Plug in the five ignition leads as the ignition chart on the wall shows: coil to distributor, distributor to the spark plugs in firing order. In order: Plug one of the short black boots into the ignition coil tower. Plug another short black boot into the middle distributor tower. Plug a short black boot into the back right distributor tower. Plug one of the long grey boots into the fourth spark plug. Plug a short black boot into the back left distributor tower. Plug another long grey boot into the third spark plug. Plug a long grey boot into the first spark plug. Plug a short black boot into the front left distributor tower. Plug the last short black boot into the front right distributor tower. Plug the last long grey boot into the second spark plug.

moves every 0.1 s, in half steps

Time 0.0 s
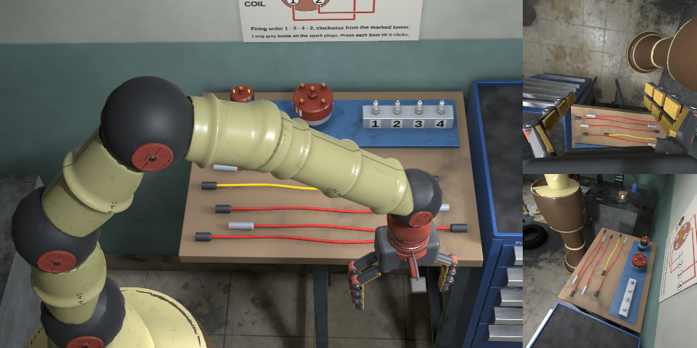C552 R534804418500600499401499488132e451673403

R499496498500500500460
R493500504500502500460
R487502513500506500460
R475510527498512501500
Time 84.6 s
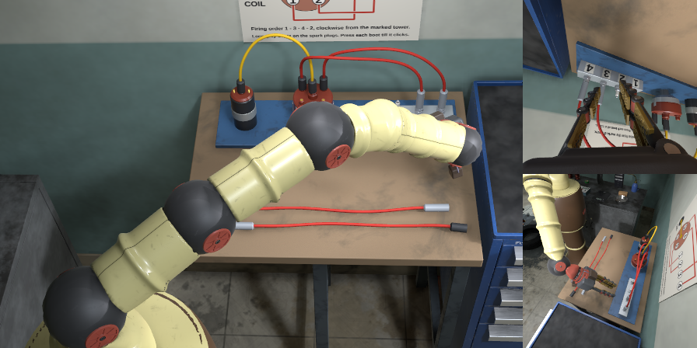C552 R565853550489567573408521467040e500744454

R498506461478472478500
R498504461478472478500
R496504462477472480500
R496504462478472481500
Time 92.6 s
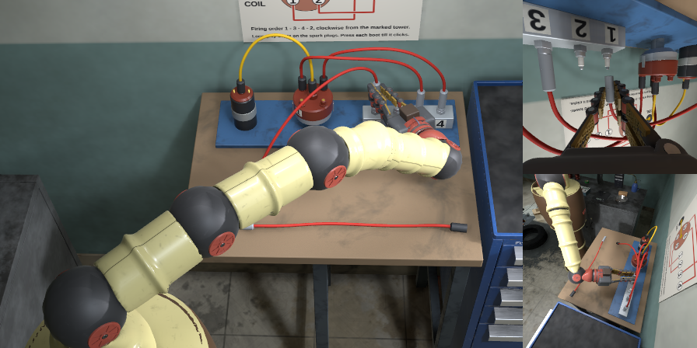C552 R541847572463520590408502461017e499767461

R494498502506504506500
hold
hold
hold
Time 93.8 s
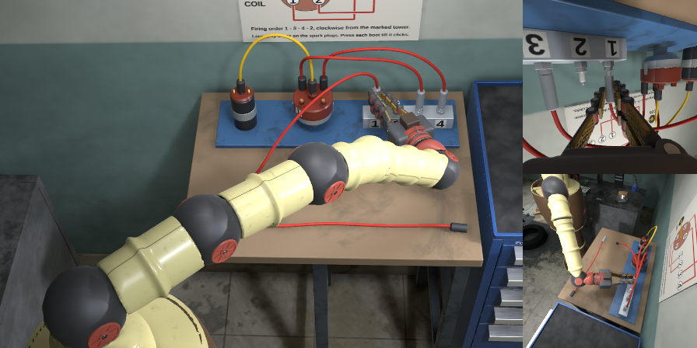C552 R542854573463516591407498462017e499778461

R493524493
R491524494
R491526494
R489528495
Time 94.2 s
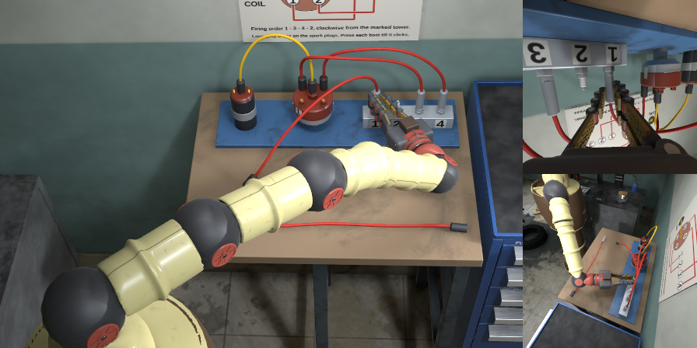C552 R541856573463515592407499462017e499782461

hold
R489518495
R492506496
R494494494
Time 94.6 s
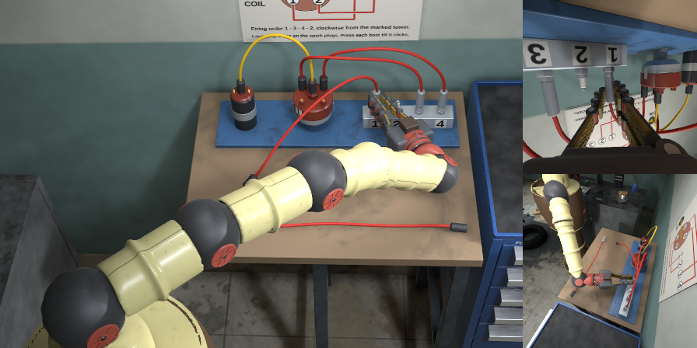C552 R541856573463516591407499462017e499782461

R495492496
hold
R494492494
hold
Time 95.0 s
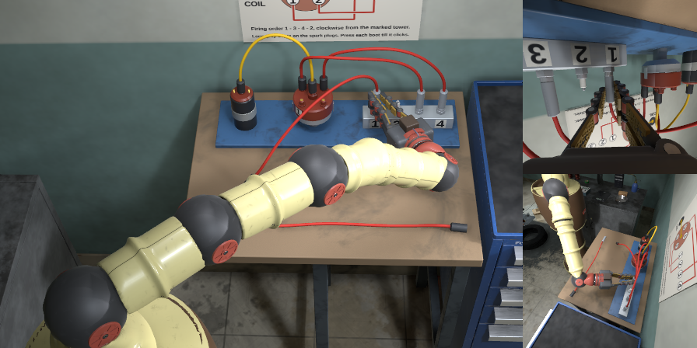C552 R541856574463517591407498463017e499779461

hold
hold
R495494496500500500500
hold
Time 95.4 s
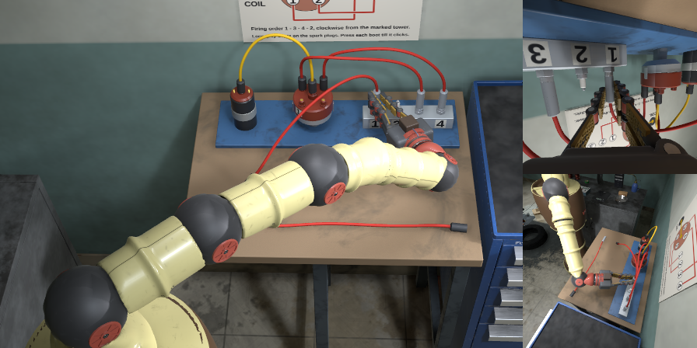C552 R541856574463517591407498463017e499779461

hold
hold
hold
R497494495500500500514
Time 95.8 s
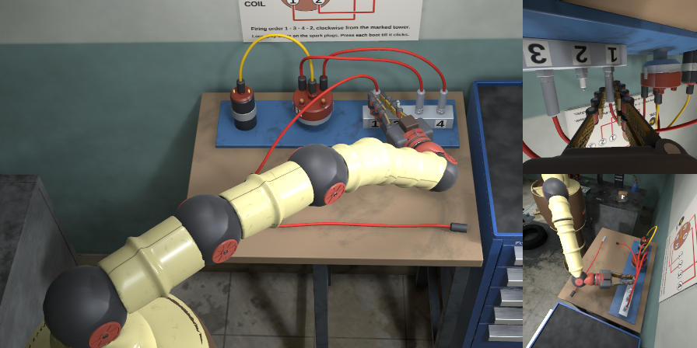C552 R541856574463517591407498463017e499779461

R497494495500500500510
hold
hold
hold
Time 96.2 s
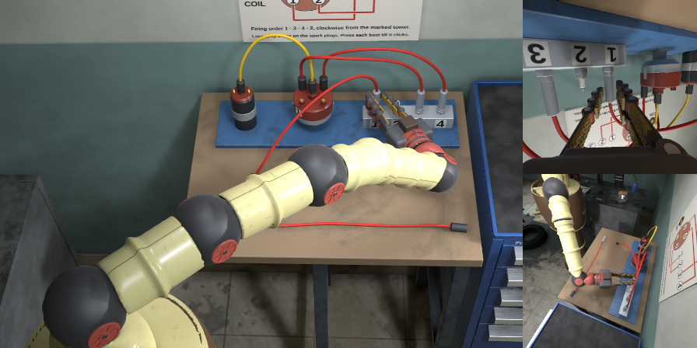C552 R541856573463517591407498463027e499779461

hold
hold
R496494498
hold
hold
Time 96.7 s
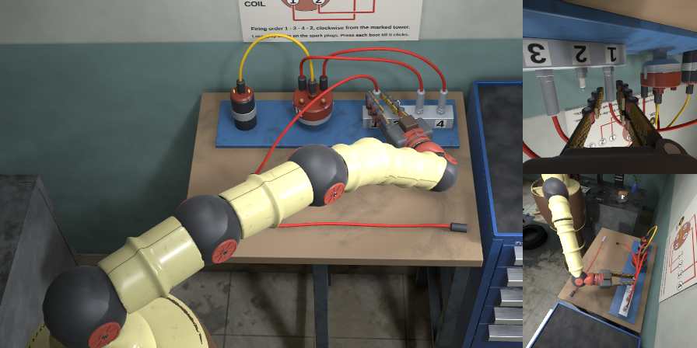C552 R541856573463517591407498463027e499779461

hold
R499492491
R502488484
R503486472498500501500
R501488463497500502500
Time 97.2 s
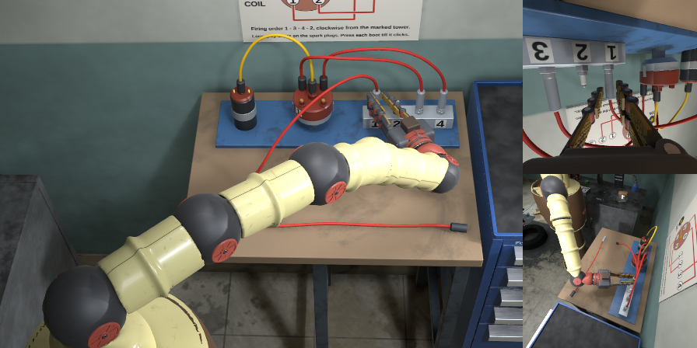C552 R542855571463518591407498463027e500776460

R493488454492504503500
R479488451484506506513
R465488451477510506500
R451494453471512507500
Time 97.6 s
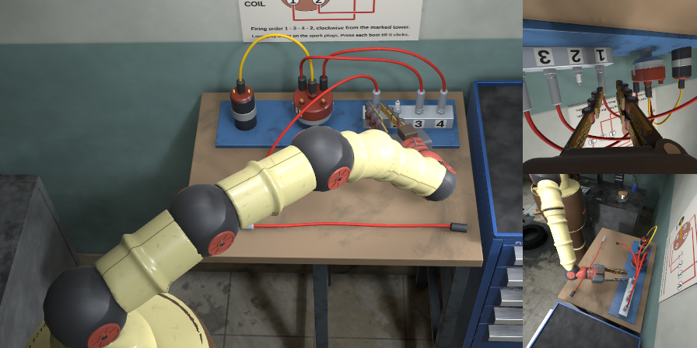C552 R539853562467525591406491468027e500760458

R441498455468514510500
R437500456465514512500
R435502454465514512500
R439502452465514512500
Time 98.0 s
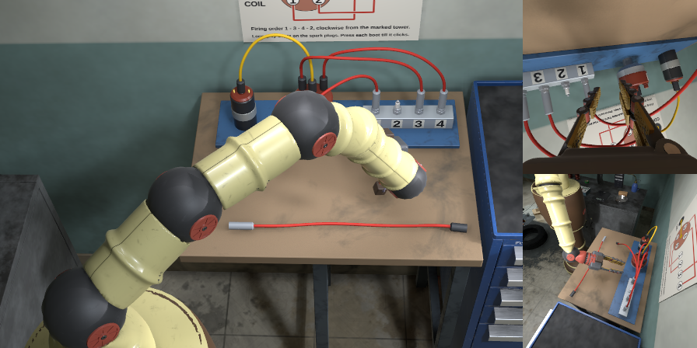C552 R527854552475543586404478483040e494738457

R440502451465514512500
R440502451465514512500
R439504452466514511500
R440504454466514511500
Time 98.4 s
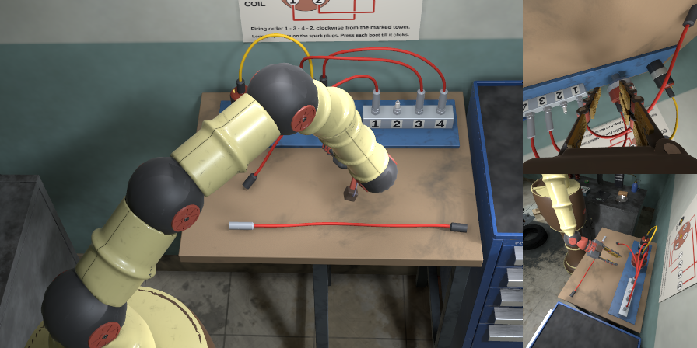C552 R515855543479561576405468500040e486723456

R439504459465514512500
R436504466465514512500
R433506475465516512500
R427506482465516512500
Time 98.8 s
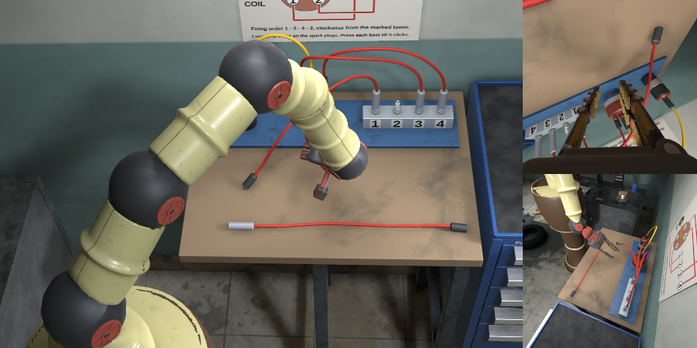C552 R502857536481576562409463518040e477712458

R426504487466514511500
R430502492466514511500
R431504494466516511500
R430504492465516512500
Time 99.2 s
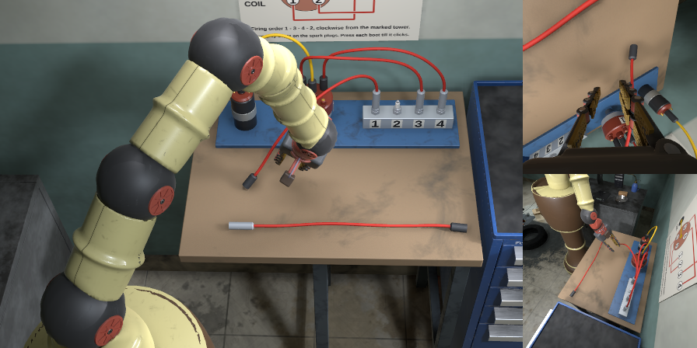C552 R488858534481587545415462537040e467706464

R427502492465516512500
R428500493466514511500
R432500493471514510500
R441500491476512507500
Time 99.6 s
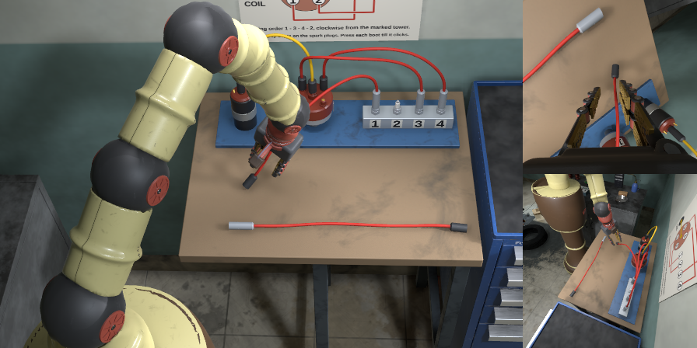C552 R473859533477594526423467554040e458704470

R458500492482508505500
R476500492488504503500
R489498495495502503500
hold
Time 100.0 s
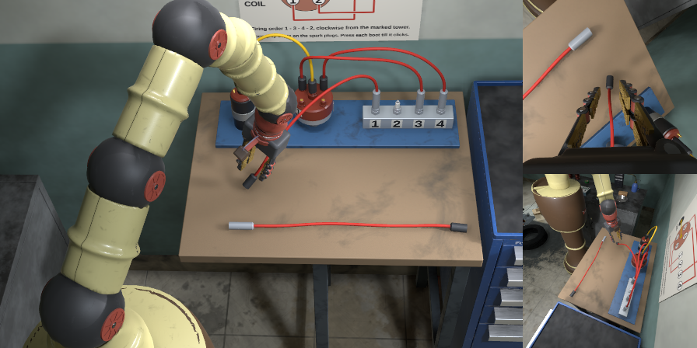C552 R468860532476595517426470560040e455704472

hold
R496498498500500500500
R496498498
hold
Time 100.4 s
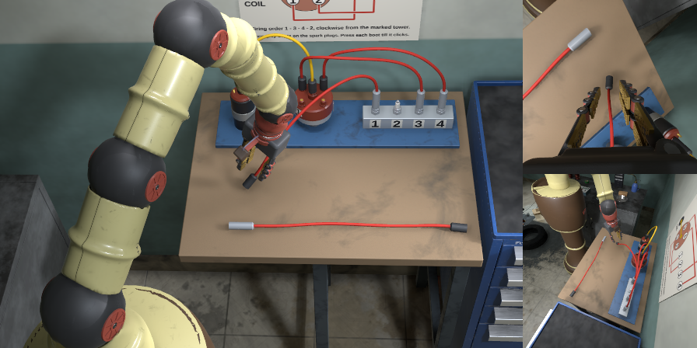C552 R467860532475595517426470561040e455704473

hold
hold
R501496497
hold
hold
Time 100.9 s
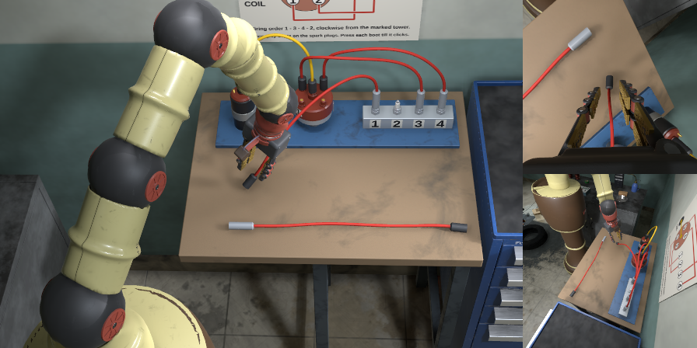C552 R468860532475595517426470561040e455704472

hold
R496502498504502499500
R496508498509506496500
R494516494517512493500
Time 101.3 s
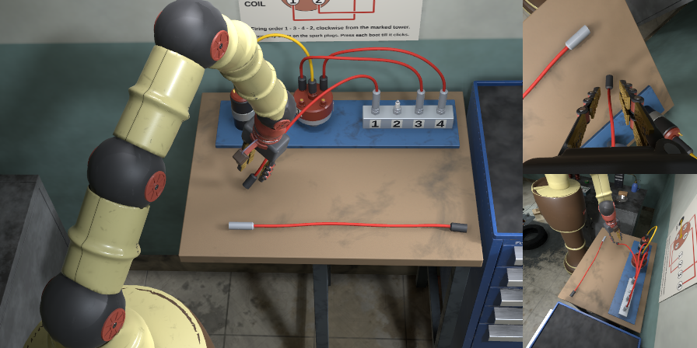C552 R468861532477595522428468561040e455704472

R492520496520514491495
R492532496516512492500
R492538503509508496500
R491538508504504499505
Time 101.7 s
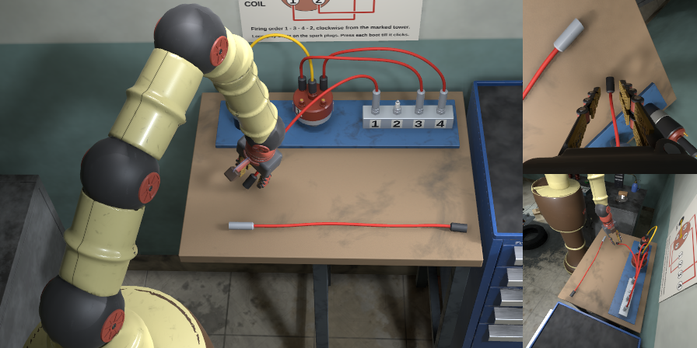C552 R466869532483593533431465563038e455708473

R493530512
R496520508502500499500
R497510502
hold
